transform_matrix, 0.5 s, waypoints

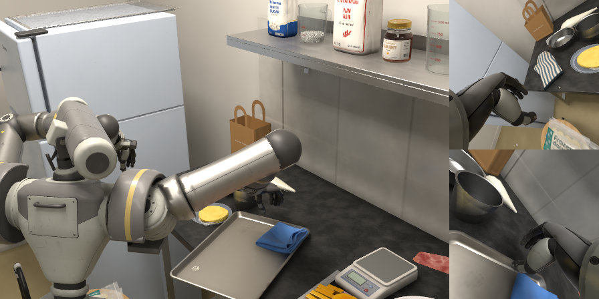R 615 -394 67, 11 -15 -98, 86 -48 16, 34, tips 13 16 105, 18 62 105, 3 63 105, -10 63 102, -23 65 92. L 530 30 224, 2 8 -100, -100 0 -2, 37, tips 12 -15 104, 18 -64 105, 3 -64 105, -11 -65 103, -23 -66 92. Camera -757 -597 886, 89 22 -41, 21 -98 -5
right matrix: 0.500 0.860 0.105 0.615 0.863 -0.484 -0.146 -0.394 -0.075 0.164 -0.984 0.067; gripper: 0.034; thumb: 0.013 0.016 0.105; index: 0.018 0.062 0.105; middle: 0.003 0.063 0.105; ring: -0.010 0.063 0.102; little: -0.023 0.065 0.092
left matrix: 0.002 -1.000 0.025 0.530 -0.997 0.000 0.082 0.030 -0.082 -0.025 -0.996 0.224; gripper: 0.037; thumb: 0.012 -0.015 0.104; index: 0.018 -0.064 0.105; middle: 0.003 -0.064 0.105; ring: -0.011 -0.065 0.103; little: -0.023 -0.066 0.092

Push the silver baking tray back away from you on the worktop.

right matrix: 0.346 0.928 0.140 0.619 0.934 -0.327 -0.143 -0.395 -0.087 0.180 -0.980 0.051; gripper: 0.033; thumb: 0.013 0.017 0.105; little: -0.023 0.064 0.092
left little: -0.023 -0.065 0.092
